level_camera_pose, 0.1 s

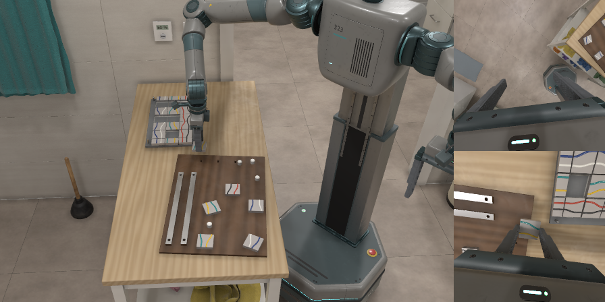R -114 1188 1441, 0 100 0, 6 0 100, 54. L 483 785 723, 0 100 0, -73 0 68, 128. Base. Camera 1262, 0 65 76, 100 0 0
R471797610500600500506500600054 L621696431500600500427500568128 B500500500

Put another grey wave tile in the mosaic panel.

R456797625500600500501500600046
